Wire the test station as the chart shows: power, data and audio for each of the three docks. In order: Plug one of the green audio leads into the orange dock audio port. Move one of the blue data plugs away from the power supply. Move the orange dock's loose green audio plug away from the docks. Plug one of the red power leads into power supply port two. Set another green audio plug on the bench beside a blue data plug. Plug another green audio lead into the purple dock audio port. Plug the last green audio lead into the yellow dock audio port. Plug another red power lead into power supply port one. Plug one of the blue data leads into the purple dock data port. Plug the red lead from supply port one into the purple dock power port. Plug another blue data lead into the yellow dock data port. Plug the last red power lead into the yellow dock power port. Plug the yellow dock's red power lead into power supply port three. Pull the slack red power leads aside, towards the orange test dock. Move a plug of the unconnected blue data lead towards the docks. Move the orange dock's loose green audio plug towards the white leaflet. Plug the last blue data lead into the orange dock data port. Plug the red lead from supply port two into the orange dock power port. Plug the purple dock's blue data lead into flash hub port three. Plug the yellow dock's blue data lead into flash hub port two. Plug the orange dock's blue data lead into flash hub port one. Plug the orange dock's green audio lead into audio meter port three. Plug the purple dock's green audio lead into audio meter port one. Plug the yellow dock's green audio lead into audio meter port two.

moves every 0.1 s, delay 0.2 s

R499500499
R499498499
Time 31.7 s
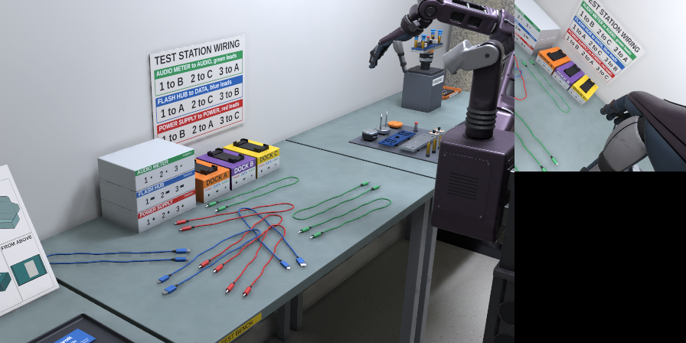C522 R596604699500600500419500558081t513490603i518589604m503590605r489590602l476588586e679581678

R499494499e500495500
R499488499e501488501
R499481499e501481501
R499476499e500478500
R499472499e499477499
R499474499e499478500
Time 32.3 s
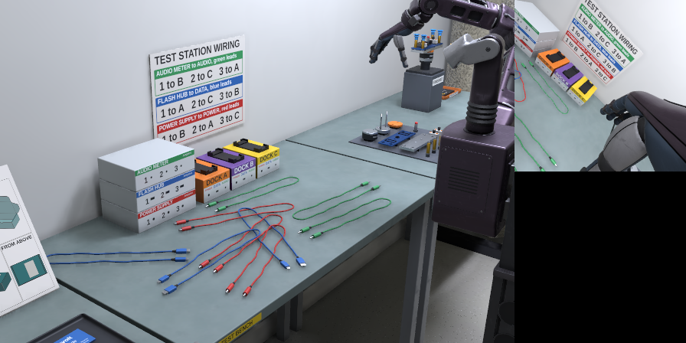C522 R596599699500600500419500558081t513490603i518589604m503590605r489590602l476588586e679577678

R499478499e500479500
R500479499e501480500
R500480499e501480501
R499479499e501479501
R499478499e500478501
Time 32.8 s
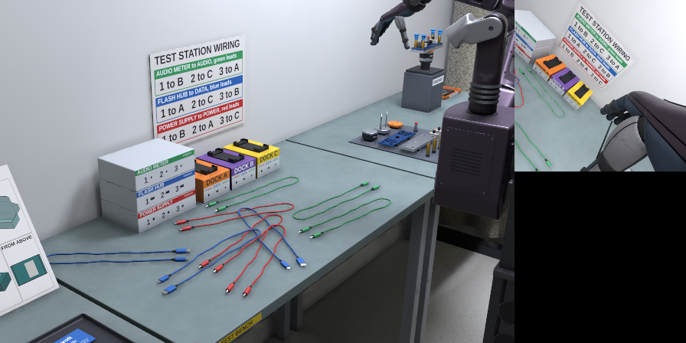C522 R596586699500600500419500558081t513490603i518589604m503590605r489590602l476588586e678565678

R499477499e500478500
R499478499e500479500
R499479499e500480500
R499481499e501481501
R499480499e501480501
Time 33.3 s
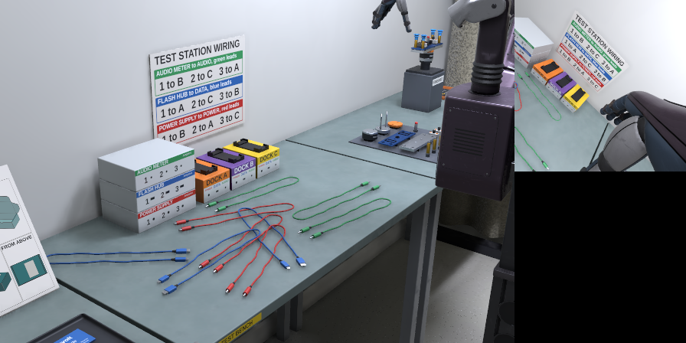C522 R596575699500600500419500558081t513490603i518589604m503590605r489590602l476588586e678554678

R499478499e501479501
R499477499e501478501
R499480498e501479501
R499483499e502480502
R500489499e502486502
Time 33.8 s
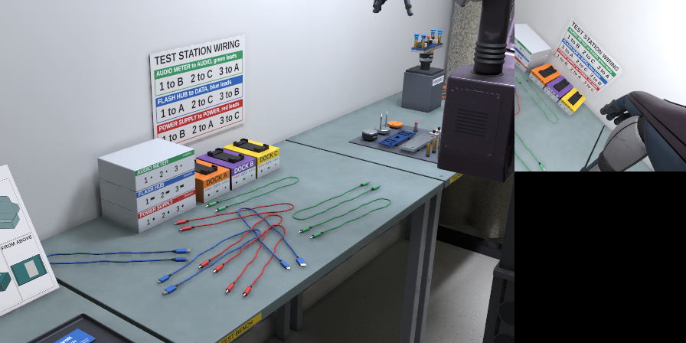C522 R596564699500600500419500558081t513490603i518589604m503590605r489590602l476588586e678543678

R499495499
R499498499
hold
hold
hold
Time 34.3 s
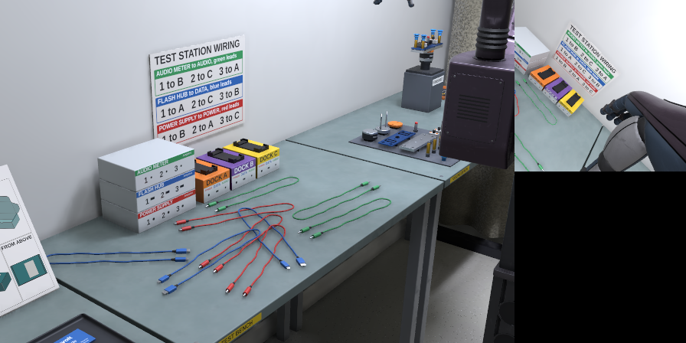C522 R596559699500600500419500558081t513490603i518589604m503590605r489590602l476588586e679537679

hold
Ri499500500m500494500r500499500
Ri497500500m500472495r500483501l501493503
Ri496500500m501453477r501456489l503469505
Ri496500500m502457463r502447464l506449488
Rm502476467r502464455l505454464
Rm501493481r501487468l505477461
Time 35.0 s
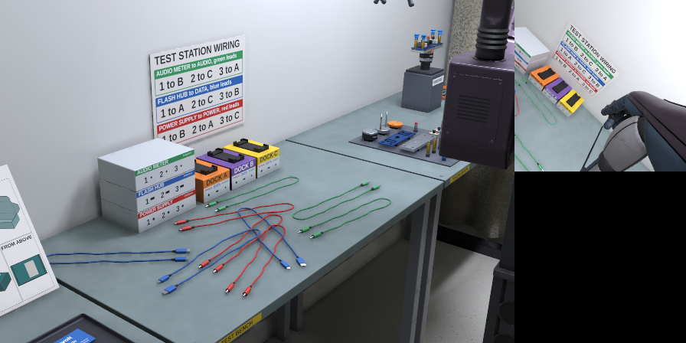C522 R596559699500600500419500558078t513490603i516589604m503571603r489579603l477583588e679537678

Rm500498494r501499486l501497476
Rm500499495r500500496l499502493
Rr500501497l500501498
Rr500500498l500500499 B500499504
Rr500500499 B500498510
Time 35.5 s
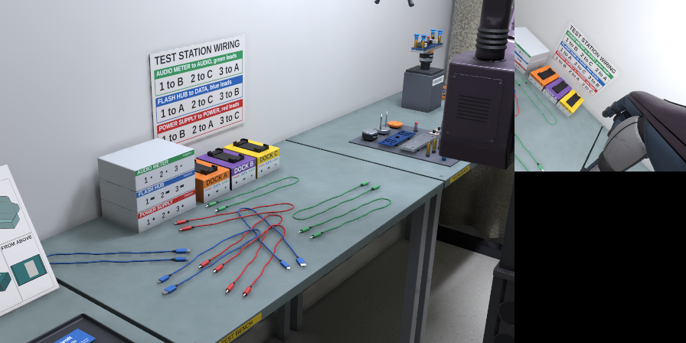C522 R596559699500600500419500558060t513489603i513588604m505536565r492533557l482533552e679537678

B501497517
Rl500500499 B501496524
B501495531
B502494537
B502493544
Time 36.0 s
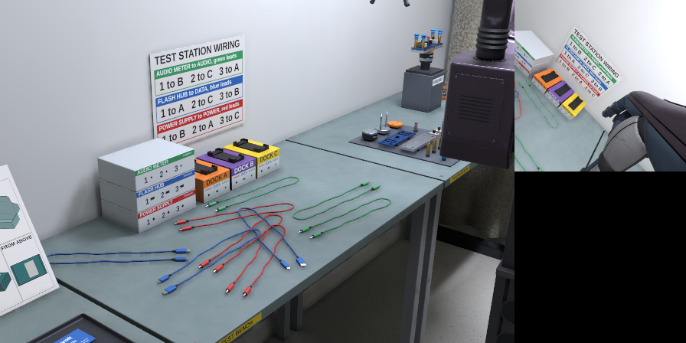C522 R592559698500600500416500554060t513489603i513588604m505536562r492534556l482533550e675537681

B502492550
B503491556
B503490561
B503489566
B503489569
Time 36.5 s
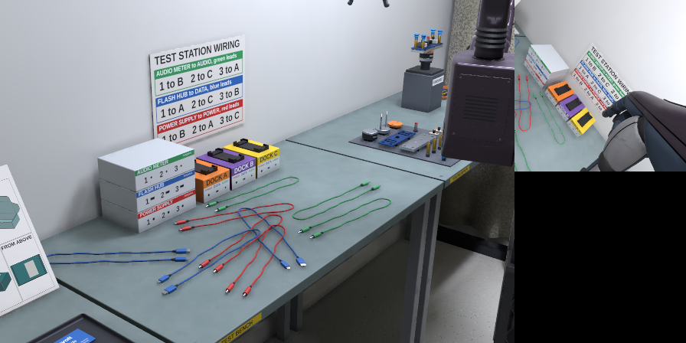C522 R576559692500600500408500539060t513489603i513588604m505536562r492534556l482533550e661537690

B504488573
B504488576
B504487579
B504487582
B504486582
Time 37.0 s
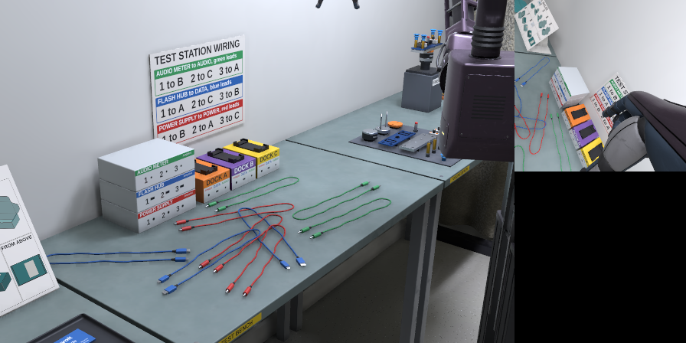C522 R554559678500600500401500513060t513489603i513588604m505536562r492534556l482533550e636537698

B504486584
B504486584
B504487583
B504487582
B504487581
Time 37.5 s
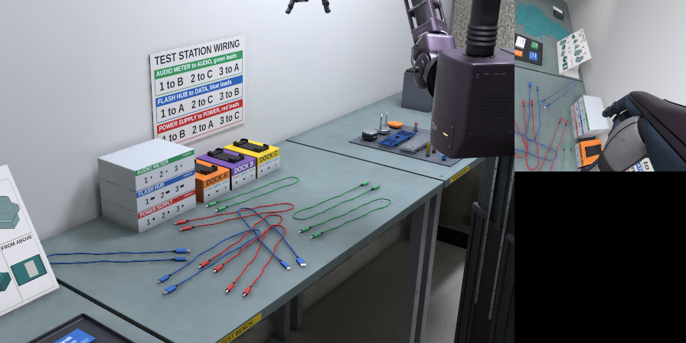C522 R533559654500600500402500481060t513489603i513588604m505536562r492534556l482533550e605537699

B504487579
B504488576
B503488573
B503489569
B503490563
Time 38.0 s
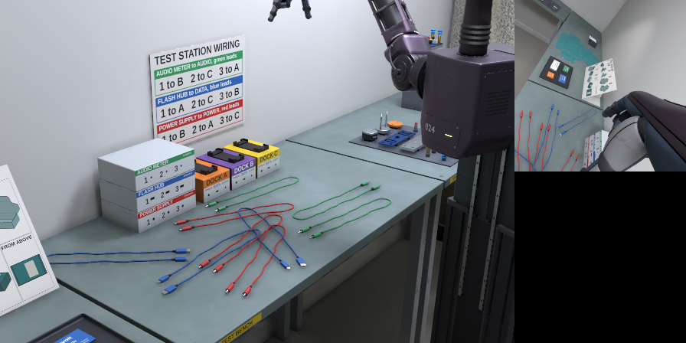C522 R522559626500600500412500453060t513489603i513588604m505536562r492534556l482533550e577537691

B503490560
B502491554
B502492548
B502493542
B502494536
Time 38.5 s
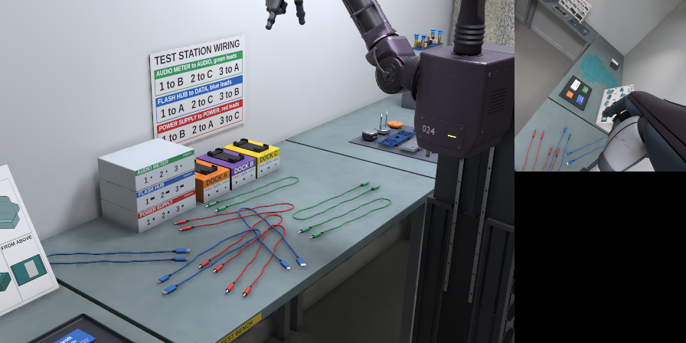C522 R519559603500600500426500433060t513489603i513588604m505536562r492534556l482533550e557537679

B501495530
B501496523
B501497516
B500499509
hold
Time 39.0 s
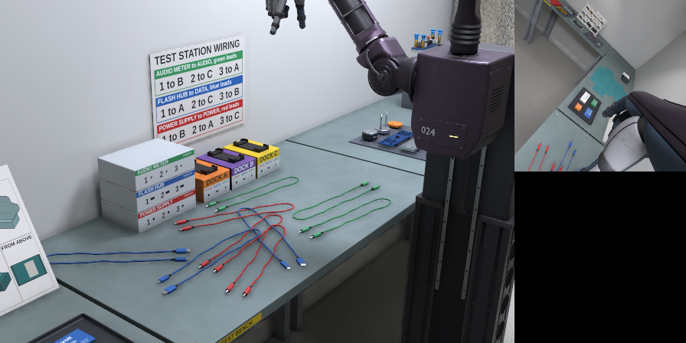C522 R520559590500600500435500424060t513489603i513588604m505536562r492534556l482533550e548537671

hold
hold
hold
hold
R500500499
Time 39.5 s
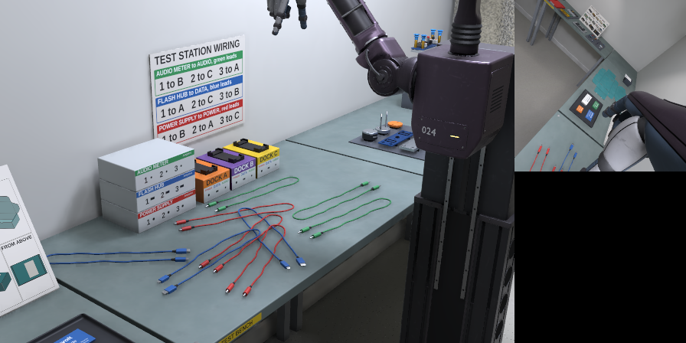C522 R521559589500600500436500423060t513489603i513588604m505536562r492534556l482533550e547537669

R494503502502499503500
R481510507506497508500e497503502
R466519514512494513500e496504502
R452526523518491517500e495505503
R443532533525488521500e494507504
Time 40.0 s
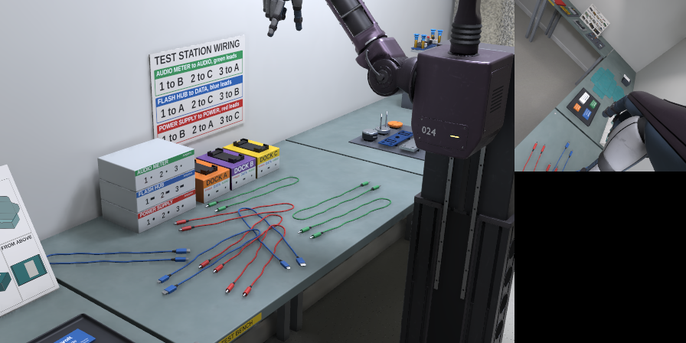C522 R517561590495600503438500422060t513489603i513588604m505536562r492534556l482533550e546538670

R437537542532485523500e493509505
R435540551539481523500e492510506
R437540558545478521500e492511507
R444539561550475517500e492512507
R452537560552473513500e493512507
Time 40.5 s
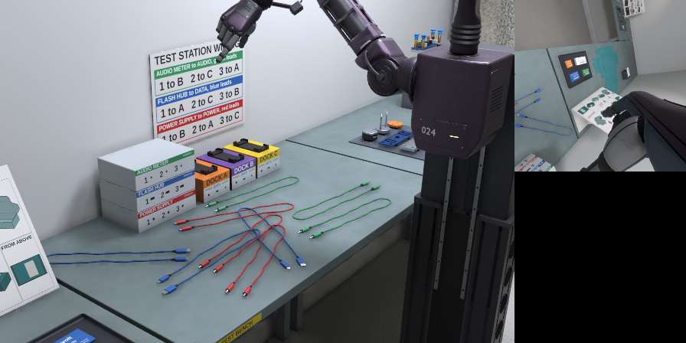C522 R486577610458581541454520413060t513489603i513588604m505536562r492534556l482533550e543541672

R461534555551473508500
R470531549549474505500
R478528541545476502500e495509506
R486523531537480499500e495509505
R491518522528485498500e496507504
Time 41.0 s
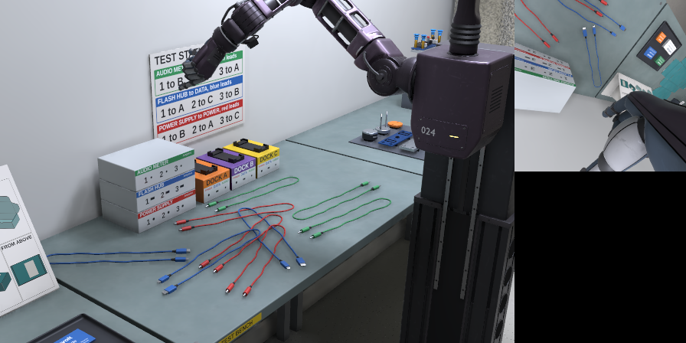C522 R461594640421522557481580443060t513489603i513588604m505536562r492534556l482533550e539547675

R495511514519490498500e498505502
R499505506510495499500
R501501501
hold
hold
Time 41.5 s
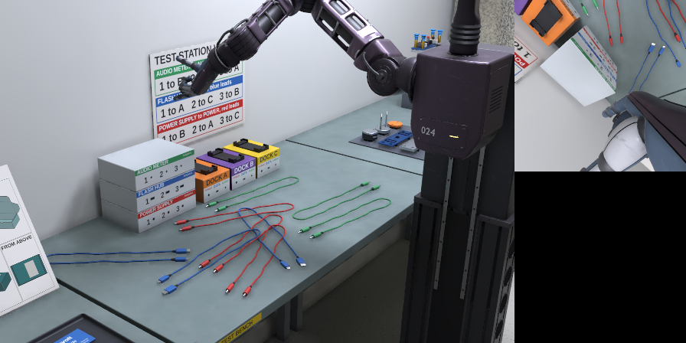C522 R455601650409502541493598480060t513489603i513588604m505536562r492534556l482533550e538550677

hold
hold
hold
R502499498
hold
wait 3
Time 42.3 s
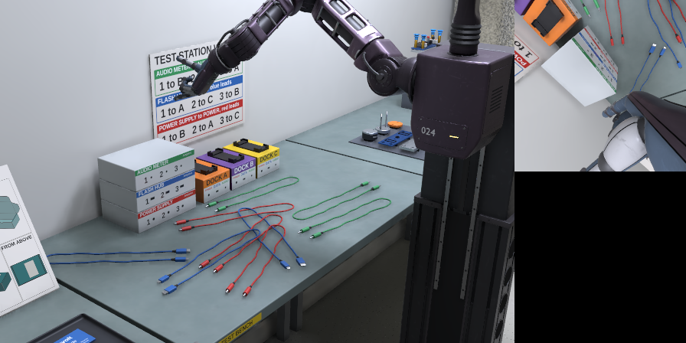C522 R456601650409501541493598481060t513489603i513588604m505536562r492534556l482533550e538550677

R500502501503498500500
R498507506510494499500e498503502
R496514513520489497500e497506503
R495522519530482494500e496508504
R497531522539476491500e495509504
R500539524547471488500e495510505
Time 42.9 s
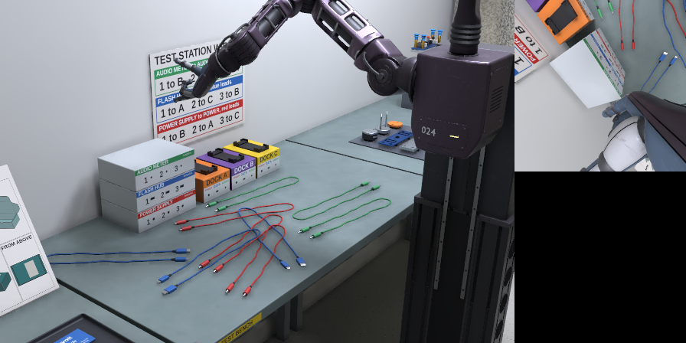C522 R455604652406498534495600494060t513489603i513588604m505536562r492534556l482533550e537551678

R506546525552466485500e494512505
R514553525555462481500e495513506
R523558524556459478500e496512506
R532560523553458477500e496513506
R539558523550458476500e497511506
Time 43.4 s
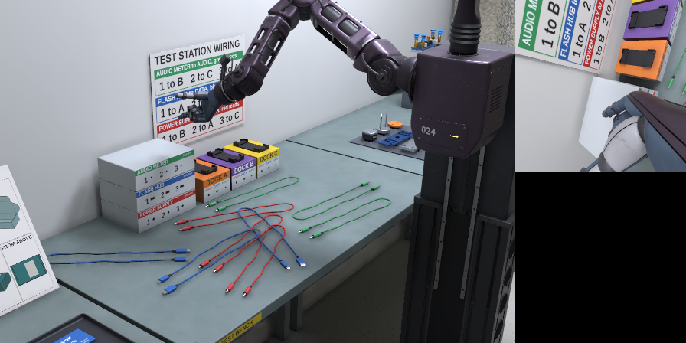C522 R455626663403515482498572570060t513489603i513588604m505536562r492534556l482533550e535556680

R544554522545460477500e497510505
R545547520538463478500e498509504
R540536517529469481500e499507504
R532526513521477486500e499505503
R522516508513485491500e499504501
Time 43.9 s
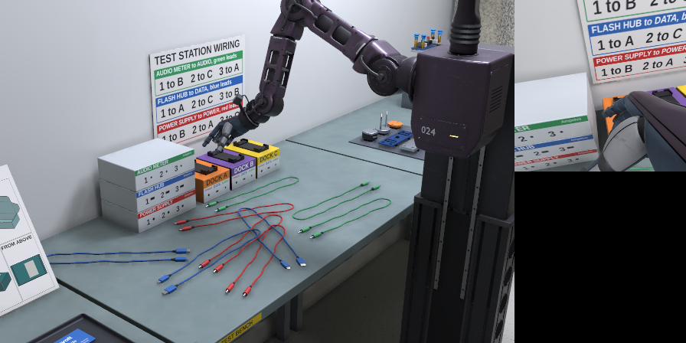C522 R476656675446575462451509587060t513489603i513588604m505536562r492534556l482533550e534561683

R511507503506493495500e500502500
hold
hold
R500499499
hold
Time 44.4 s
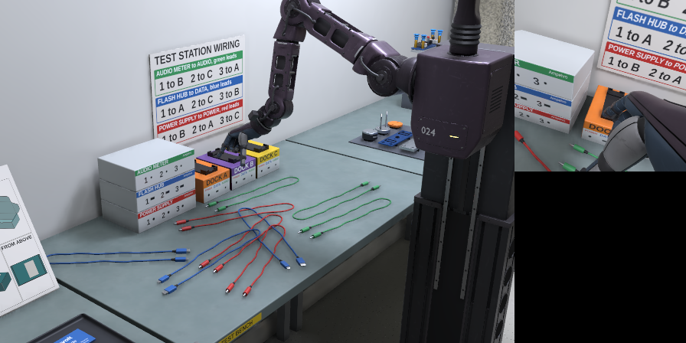C522 R487665679467589469432500573060t513489603i513588604m505536562r492534556l482533550e534563684

hold
R500499499
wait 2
R500504499t500502501i500498501
R500510499t500507502i500493502e492510498
R501518499t501526504i501474504m500500498r500500498l500500499e487517496
R500525499501500501500t500506500i500495499m500501500r500500499l501500500e485524497
R500533499t500504495i500495489r500500501
